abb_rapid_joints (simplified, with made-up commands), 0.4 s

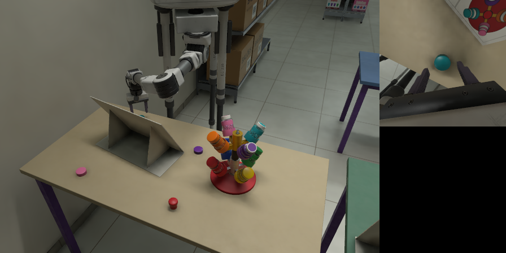R joints 22 90 109 134 103 76 6, 253 -328 52, 0 0 -100, 28 -96 -1, 68. Torso joints 680. Base. Camera 1608 -149 926, -80 6 -59, 9 100 -2
MoveAbsJ [21.8,90.4,109.4,134.2,103.2,75.8,6.1], v10, fine, tool0;
g_MoveTo 68.2;
Set_torso [679.6];
Set_base [0.0,0.0,0.0];

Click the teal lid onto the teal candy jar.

MoveAbsJ [22.5,87.9,114.1,132.5,108.1,73.9,5.6], v100, fine, tool0;
Set_base [-0.1,0.0,0.0];
